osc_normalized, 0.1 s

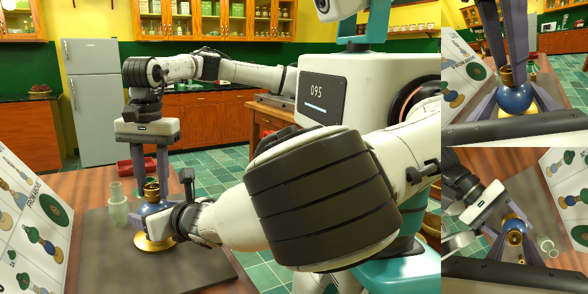R 493 -45 141, 0 0 -100, 94 -35 0, 41. L 503 -63 77, 47 -81 -34, -86 -50 0, 85. Base. Camera 414 558 435, -12 -94 -31, -99 13 -1

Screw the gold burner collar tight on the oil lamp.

[-0.002, 0.002, -0.001, 0.000, 0.001, -0.317, 0.54, 0.000, 0.000, 0.000, 0.000, 0.000, 0.000, -0.19, 0.000, 0.000, 0.000]
